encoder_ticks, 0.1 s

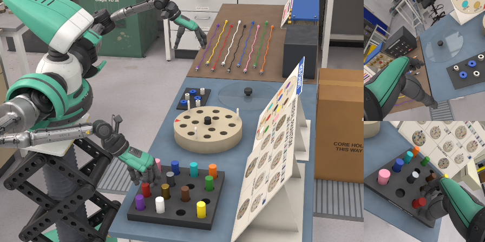R joints 46 103 -38 131 77 -53 37, 434 -340 69, 0 0 -100, 100 6 0, 33, tips 15 23 124, 23 71 125, 6 71 125, -10 40 66, -22 39 59. L joints 100 100 -68 116 85 -78 25, 429 444 182, 0 0 -100, -99 -13 0, 96, tips 15 12 123, 21 -106 124, 4 -106 125, -13 -107 122, -28 -104 102. Torso joints 230. Base. Camera 849 -1539 1039, -20 83 -52, 98 20 -5
2571,3222,1618,3535,2924,1450,2470,33,15,23,124,23,71,125,6,71,125,-10,40,66,-22,39,59,3184,3184,1276,3370,3018,1162,2328,96,15,12,123,21,-106,124,4,-106,125,-13,-107,122,-28,-104,102,230,0,0,2048

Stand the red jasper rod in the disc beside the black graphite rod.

2563,3221,1606,3536,2904,1465,2481,21,15,27,124,23,61,125,6,66,125,-10,40,66,-21,39,59,3184,3184,1276,3370,3018,1162,2328,96,15,12,123,21,-106,124,4,-106,125,-13,-107,122,-28,-104,102,230,0,0,2048
